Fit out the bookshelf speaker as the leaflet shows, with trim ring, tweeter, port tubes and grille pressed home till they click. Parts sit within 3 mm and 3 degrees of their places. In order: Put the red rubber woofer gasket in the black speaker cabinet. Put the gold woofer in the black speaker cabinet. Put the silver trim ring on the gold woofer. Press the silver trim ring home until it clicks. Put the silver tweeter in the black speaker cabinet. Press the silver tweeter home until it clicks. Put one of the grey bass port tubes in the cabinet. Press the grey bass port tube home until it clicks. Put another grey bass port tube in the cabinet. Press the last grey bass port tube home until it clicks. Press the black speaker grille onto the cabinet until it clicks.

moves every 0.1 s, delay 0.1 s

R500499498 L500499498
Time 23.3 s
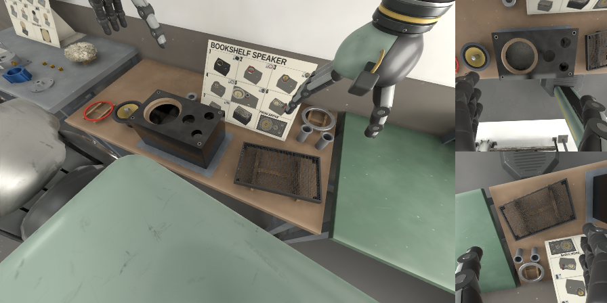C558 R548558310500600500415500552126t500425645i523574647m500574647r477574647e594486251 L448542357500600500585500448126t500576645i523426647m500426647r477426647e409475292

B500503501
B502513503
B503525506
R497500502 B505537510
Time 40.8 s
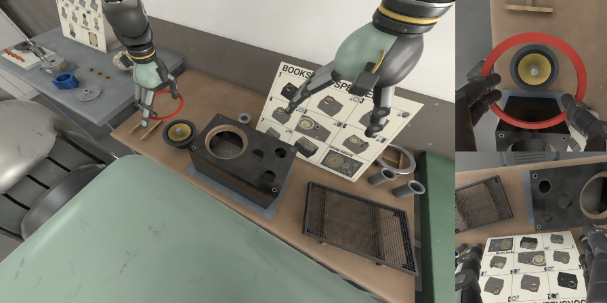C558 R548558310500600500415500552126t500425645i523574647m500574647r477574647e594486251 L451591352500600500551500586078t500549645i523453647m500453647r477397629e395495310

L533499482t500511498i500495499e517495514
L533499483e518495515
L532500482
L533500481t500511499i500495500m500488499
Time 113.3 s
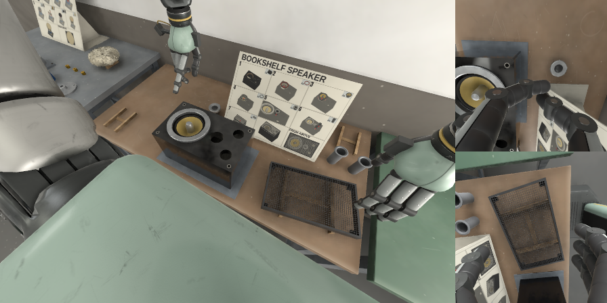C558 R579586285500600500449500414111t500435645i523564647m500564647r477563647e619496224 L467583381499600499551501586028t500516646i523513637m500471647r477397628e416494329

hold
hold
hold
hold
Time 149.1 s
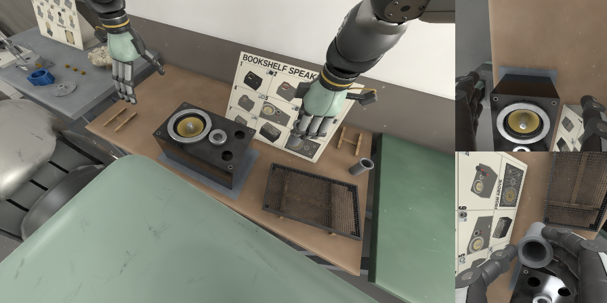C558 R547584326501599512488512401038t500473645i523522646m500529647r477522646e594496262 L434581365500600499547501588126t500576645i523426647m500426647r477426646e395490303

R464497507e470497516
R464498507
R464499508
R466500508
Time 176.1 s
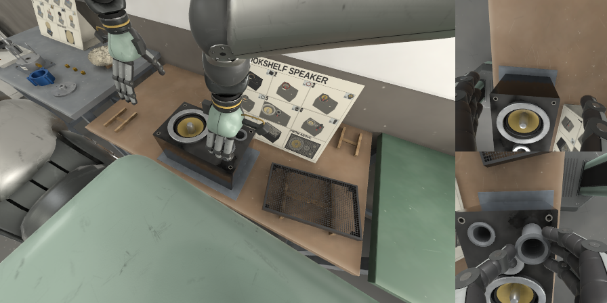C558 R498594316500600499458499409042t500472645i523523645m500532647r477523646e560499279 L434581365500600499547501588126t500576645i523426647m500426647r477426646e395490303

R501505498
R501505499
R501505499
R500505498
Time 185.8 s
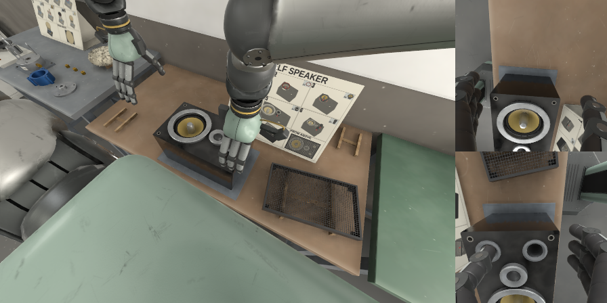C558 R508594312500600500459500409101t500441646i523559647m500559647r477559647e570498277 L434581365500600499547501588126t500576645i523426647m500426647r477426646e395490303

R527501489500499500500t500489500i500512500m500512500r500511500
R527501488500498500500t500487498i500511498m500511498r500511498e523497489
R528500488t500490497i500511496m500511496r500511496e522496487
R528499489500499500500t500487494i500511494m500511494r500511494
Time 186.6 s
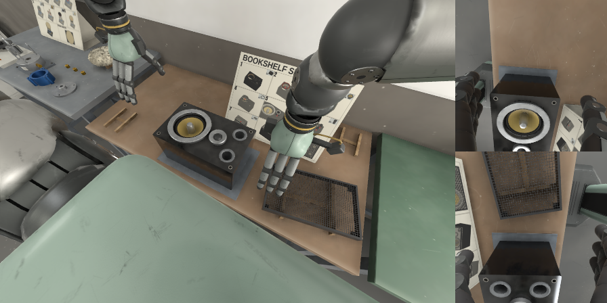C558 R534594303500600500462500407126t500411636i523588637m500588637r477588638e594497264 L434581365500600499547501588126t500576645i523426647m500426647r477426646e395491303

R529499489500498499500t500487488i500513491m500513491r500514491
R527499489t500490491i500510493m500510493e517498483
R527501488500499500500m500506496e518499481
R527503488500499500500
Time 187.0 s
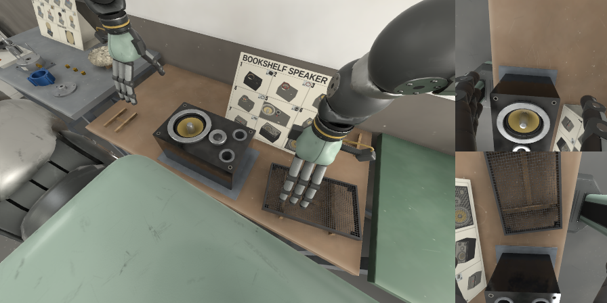C558 R546594299500600500465500407126t500399626i523600630m500600630r477601629e603497256 L434581365500600499547501588126t500576645i523426647m500426647r477426646e395491303

R526507490
R524512492500499499500
R522516493
R521518492500499500500
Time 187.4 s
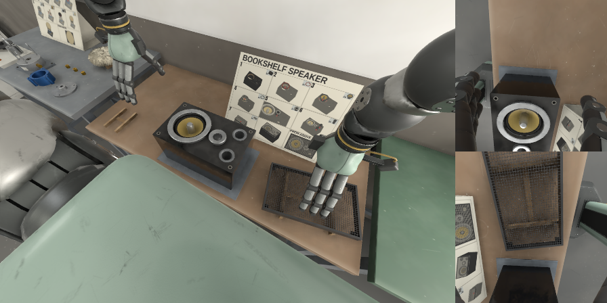C558 R556598296501600500466500406126t500398625i523600630m500603628r477602629e608499251 L434581366500600499547501588126t500576645i523426647m500426647r477426646e395491303

R520519491501498500500
R519521490
R517522491500499500500
R515522493500499500500
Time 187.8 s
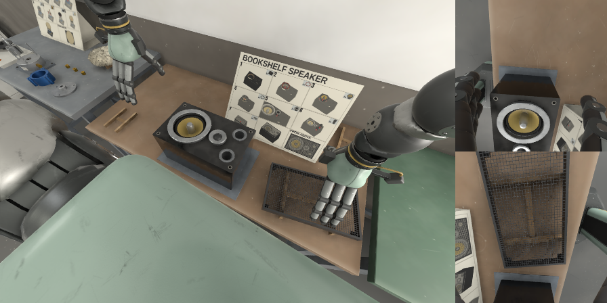C558 R565609292500600501468501405126t500398625i523600630m500603629r477602629e616507248 L434581365500600499547501588126t500576645i523426647m500426647r477426646e395491304

R511523495e506512502
R506524497500499499500e503511507
R503523498e502513509
R501522497e502514509
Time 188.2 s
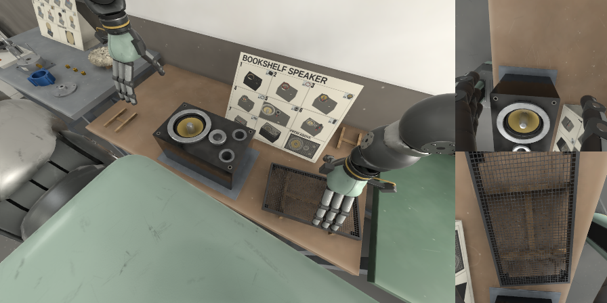C558 R568619291501600500469501405126t500398625i523600630m500603629r477602629e618513250 L434581365500600499547501588126t500576645i523426647m500426647r477426646e395491303

R500519498501500500500e502512507
R500516498
R500513499
R500511499
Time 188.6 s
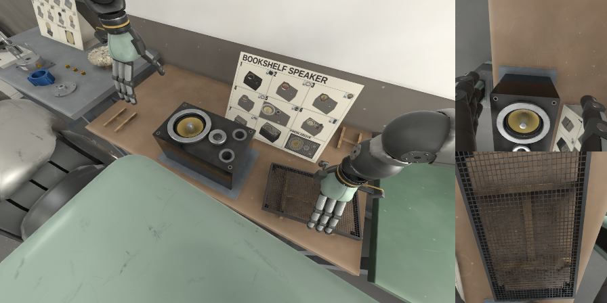C558 R568626291501600501469501405126t500398625i523600630m500603629r477602629e619516252 L434581365500600499547501588126t500576645i523426647m500426647r477426646e395491303

R500507499
R500504499
R500502499
hold
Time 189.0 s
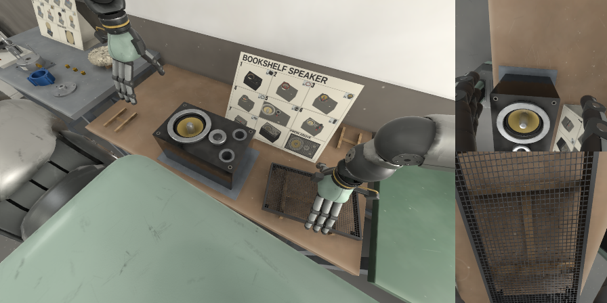C558 R568629291501600501469501405126t500398625i523600630m500603629r477602629e619519254 L434581365500600499547501588126t500576645i523426647m500426647r477426646e395491303

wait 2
R501501499
R501503500
R500505500
R499505500
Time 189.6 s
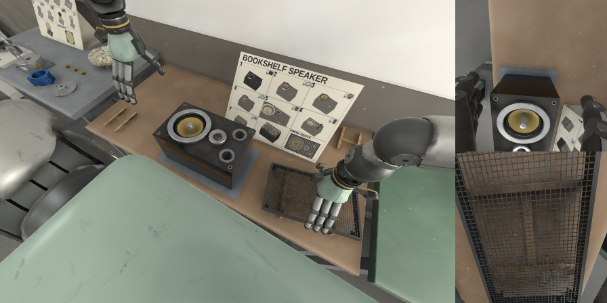C558 R568630291501600501469501405126t500398625i523600630m500603629r477602629e619520254 L434581365500600499547501588126t500576645i523426647m500426647r477426646e395491303

R500504500
R500504500500500501500
R500505500
R500505500
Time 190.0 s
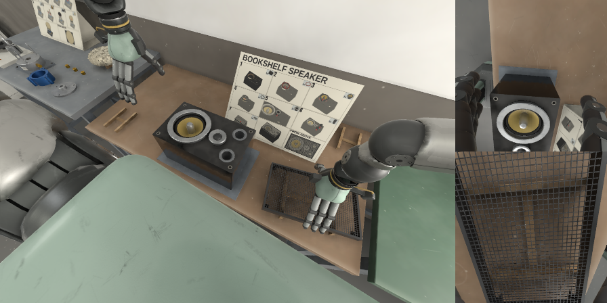C558 R568633292500600501469501405126t500398625i523600630m500603629r477602629e619522255 L434581365500600499547501588126t500576645i523426647m500426647r477426646e395491303

R500505500500499500500
R500505499
R500505499
R500505499
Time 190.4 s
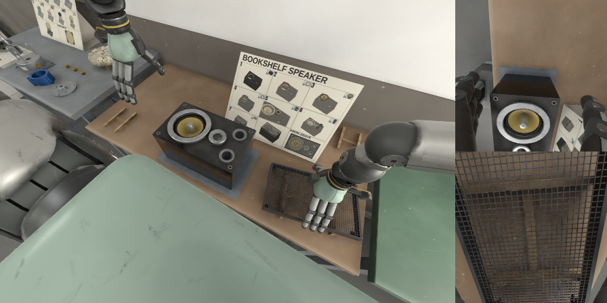C558 R568635292500600500470501405126t500398625i523600630m500603629r477602629e619523256 L434581365500600499547501588126t500576645i523426647m500426647r477426646e395491303

R501505499
R501505499
R501505498
R501503498499500500500
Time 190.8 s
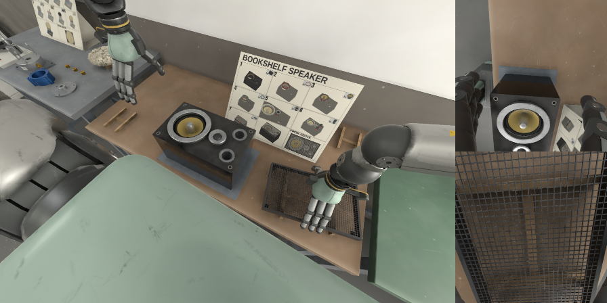C558 R568637292500600500470500405126t500398625i523600630m500603629r477602629e619525257 L434581365500600499547501588126t500576645i523426647m500426647r477426646e395491303

hold
R500499499
hold
Rt500502501i500498501m500498501r500498501
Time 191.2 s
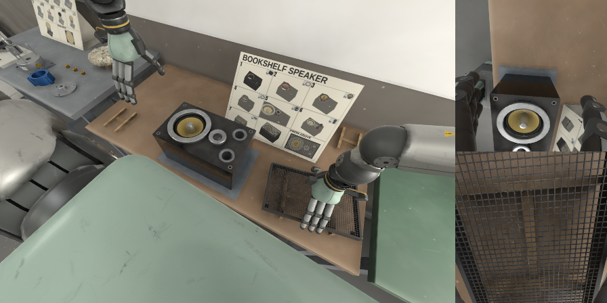C558 R568638292500600499470499405126t500398625i523600630m500603629r477602629e619525257 L434581365500600499547501588126t500576645i523426647m500426647r477426646e395491303

R500499499t500505505i500494504m500494504r500494504
R499499500t500508508m500490506r500490506
Rt500510509i500494503m500494503r500494503
Rt500505504i500501500m500495503r500495503
Ri500499501m500500501r500499501
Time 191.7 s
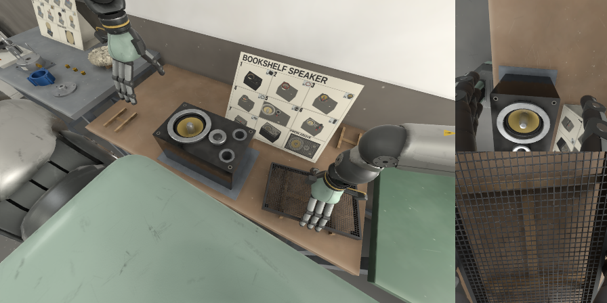C558 R568638292500600500470500405126t500402630i523595633m500595633r477595633e619525258 L434581365500600499547501588126t500576645i523426647m500426647r477426646e395491303

Rt500511507i500495504m500496503r500496503
Rt500519511i500490506m500491506r500491506
Rt500520512i500489507m500489507r500488507
R500501499t500520511i500490506m500489506
hold
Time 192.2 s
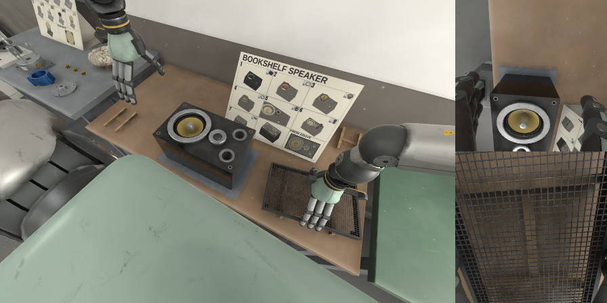C558 R568638293500600500470500405126t500404631i523595634m500595633r477594634e619525258 L434581366500600499547501588126t500576645i523426647m500426647r477426646e395491303

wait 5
R500499499
R500498499
R500497499
R500495498
R500494498 L500499498
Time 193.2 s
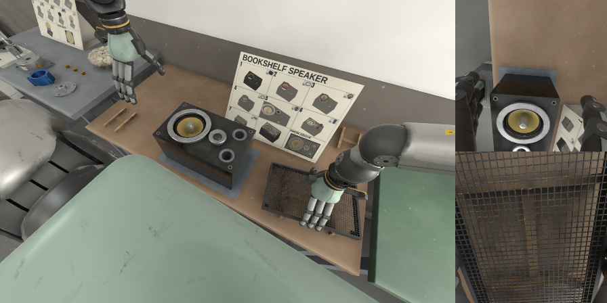C558 R568637292500600499470500405126t500404631i523595634m500594633r477594634e619525257 L434581365500600499547501588126t500576645i523426647m500426647r477426646e395491303

R500493498
R500494499e500494498
R500494499t500518510i500490506m500489507r500488507e500494498
Re501498499
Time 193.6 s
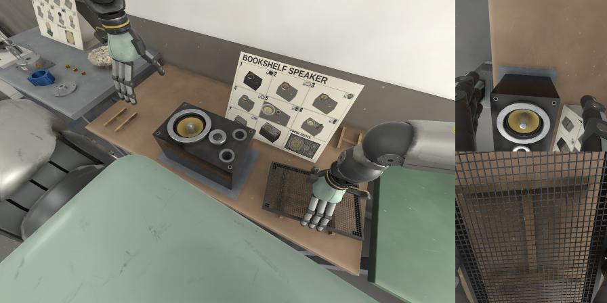C558 R568635292500600499470500405126t500404631i523595634m500594633r477594634e619523257 L434581365500600499547501588126t500576645i523426647m500426647r477426646e395491303

hold
hold
hold
R501497499
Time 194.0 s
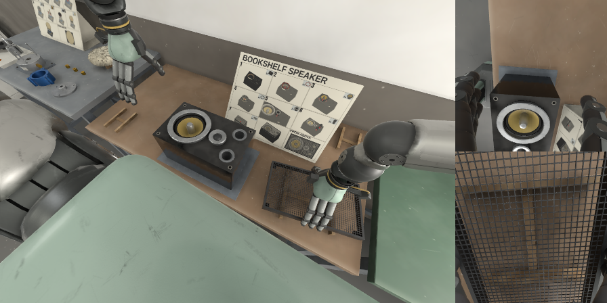C558 R568635292500600499470500405126t500404631i523595634m500594634r477594634e619523256 L434581365500600499547501588126t500576645i523426647m500426647r477426646e395491303

R501494499
R499490499
R498488499
R499484499
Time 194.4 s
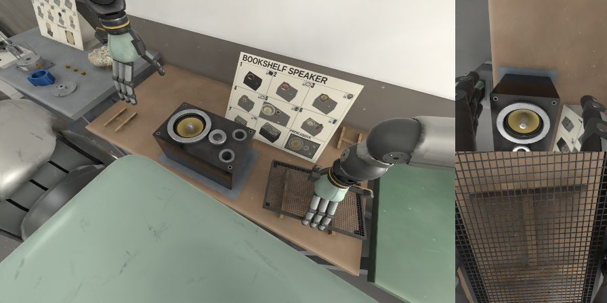C558 R568632292500600500470500405126t500404631i523594634m500594634r477594634e619522256 L434581365500600499547501588126t500576645i523426647m500426647r477426646e395491303

R499480499e500486493
R499476500e498483492
R499472501e498482491
R499469501500502500500e498481489
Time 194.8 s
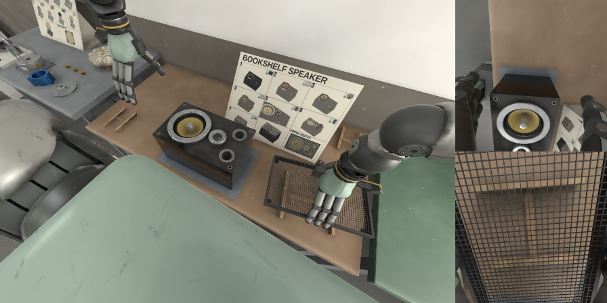C558 R567623293500600500470500405126t500404631i523594634m500594634r477594634e618516253 L434581365500600499547501588126t500576645i523426647m500426647r477426646e395491303

R499467500e497481488
R499468500500502500500e497483489
R498469501500503500500e497483490
R499470500500503500500e496485490
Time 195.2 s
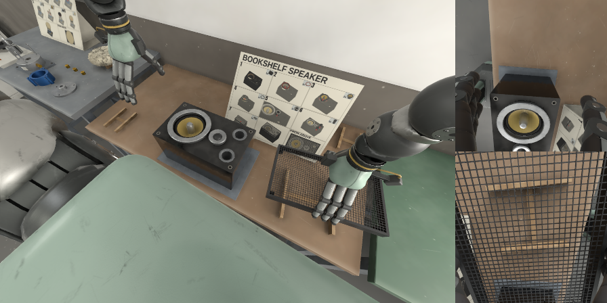C558 R567609294500600500467500406126t500404631i523594634m500594634r477594634e617508248 L434581365500600499547501588126t500576645i523426647m500426647r477426646e395491303

R498471500500502500500e496486490
R493474502500502500500e494487496
R488480504500503500500e491489503
R482488507500503500500e487492511
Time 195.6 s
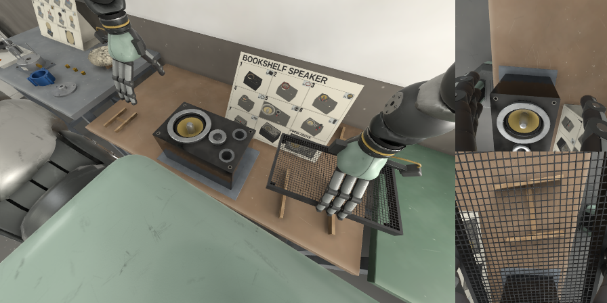C558 R564597295500600500463500407126t500404631i523594634m500594634r477594634e615502244 L434581366499600499547501588126t500576645i523426647m500426647r477426646e395491303

R477494509500502500500e485495518
R474496511500502500500e483497522
R473497512500502500500e482498522
R473498512501502501500e481498520
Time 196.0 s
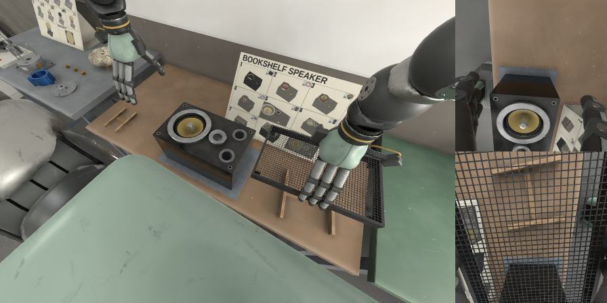C558 R554595299500600500460500409126t500404631i523594634m500594634r477594634e608499251 L434581366499600499547501588126t500576645i523426647m500426647r477426646e395491303

R473498512501503501500
R472498512
R471498513500502500500
R471498514500503500500
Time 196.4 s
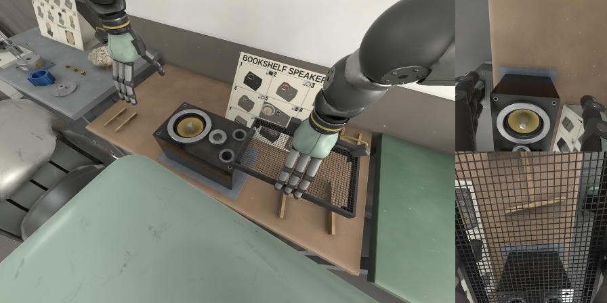C558 R540595306500600500456500410126t500404631i523594634m500594634r477594634e596498263 L434581365499600499547501588126t500576645i523426647m500426647r477426646e395491303

R472499513501503500500t500517510r500488507
R474499511501502500500
R475499511500502501500
R478499510500502501500
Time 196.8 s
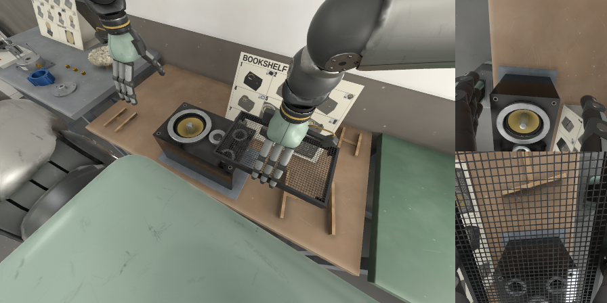C558 R530595311500600500453500412126t500404631i523594634m500594634r477594634e589499269 L434581365500600499547501588126t500576645i523426647m500426647r477426646e395491303

R481499508
R485498506501501500500e484498506
R489498503
R493499501501501500500
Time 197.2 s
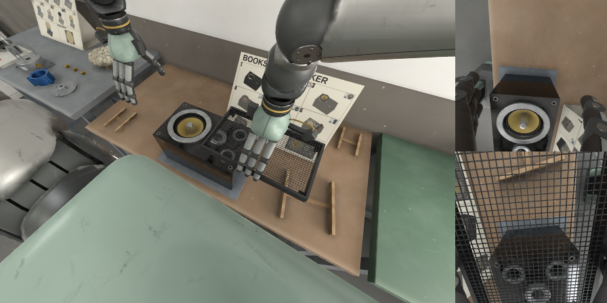C558 R522595315500600500451500413126t500404631i523594634m500594634r477594634e581499273 L434581365500600499547501588126t500576645i523426647m500426647r477426646e395491303

R496499500
R498499499
hold
hold
B500501500
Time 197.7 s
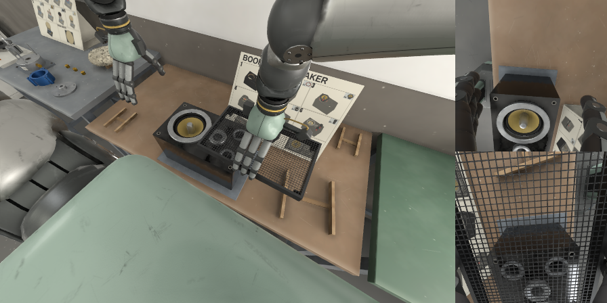C558 R520595316500600501450500413126t500404631i523594634m500594634r477594634e579499274 L434581365500600499547501588126t500576645i523426647m500426647r477426646e395491303

B500507501
R500499499 B500519502
B499532503
B499543505
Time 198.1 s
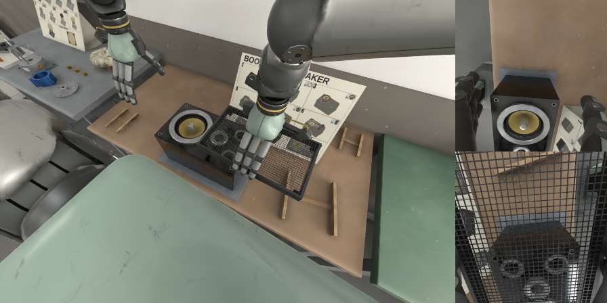C558 R519595316499600501450501413126t500404631i523594634m500594634r477594634e577499275 L433581366499600499547501588126t500576645i523426647m500426647r477426646e393491304

B499549506
B499553506
B499552505
B500546505
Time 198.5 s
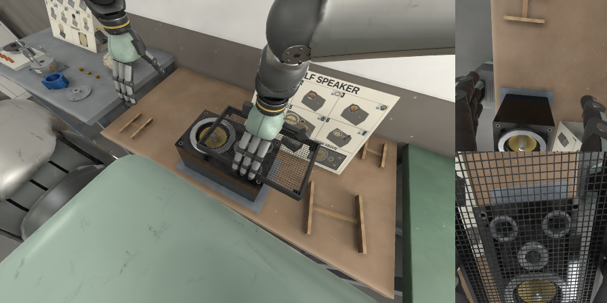C558 R520595316500600501450500413126t500404631i523594634m500594634r477594634e577499275 L434582365500600499547501588126t500576645i523426647m500426647r477426646e393491304

B500539504
B499528503
B499514502
hold
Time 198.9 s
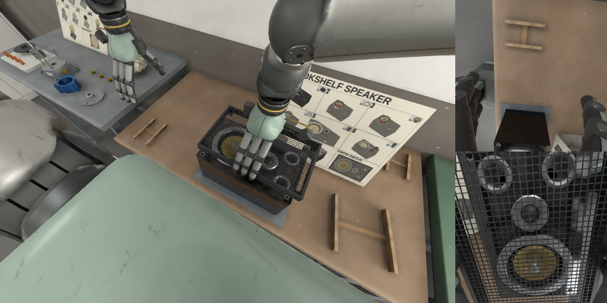C558 R520595315500600500450500413126t500404631i523594634m500594634r477594634e580499273 L434582365500600498547501588126t500576645i523426647m500426647r477426646e396490302

hold
hold
hold
hold
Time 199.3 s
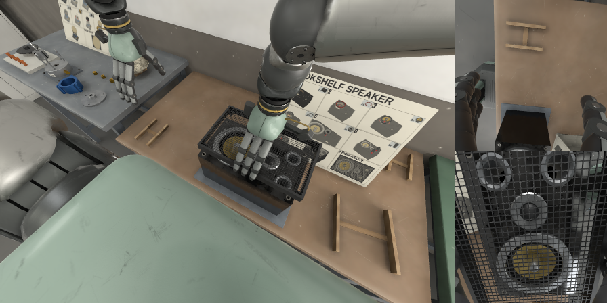C558 R520595316499600501450501413126t500404631i523594634m500594634r477594634e579499274 L434581365499600499547501588126t500576645i523426647m500426647r477426646e394490304

hold
hold
hold
R501500498
